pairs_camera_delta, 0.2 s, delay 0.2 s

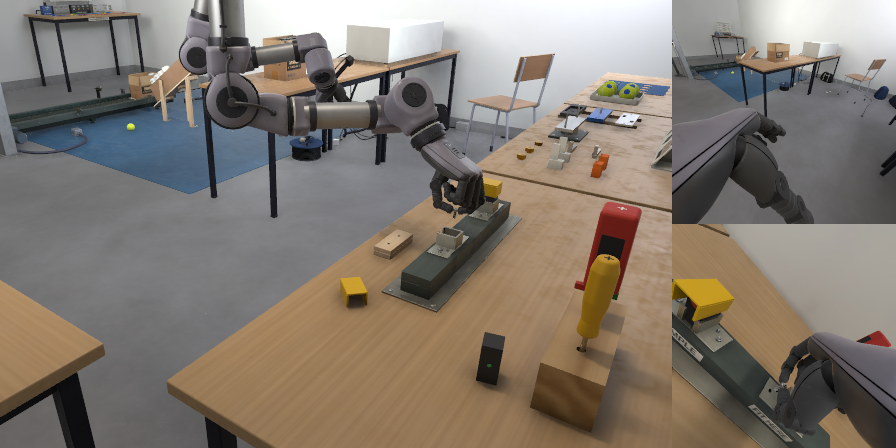R 218 -16 964, -5 96 28, 88 18 -45, 0, tips 15 34 108, 22 55 109, 5 44 72, -11 40 65, -27 37 58. L 34 -343 1601, 56 62 55, 41 36 -84, 96, tips 15 12 123, 26 -105 124, 5 -106 125, -16 -106 122, -40 -102 103. Base. Camera 475, 2 -90 -43

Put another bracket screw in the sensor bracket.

R: position x=+5 y=+26 z=-4 rotation rx=-0.6 ry=+5.4 rz=+2.6 thumb thumb_x=+1 thumb_y=+1 thumb_z=+0 index index_x=+0 index_y=+0 index_z=+0 middle middle_x=+0 middle_y=+0 middle_z=+1 ring ring_x=+0 ring_y=+0 ring_z=+0 little little_x=+0 little_y=+0 little_z=+0 | L: position x=+0 y=+0 z=+0 rotation rx=+0.0 ry=-0.1 rz=+0.0
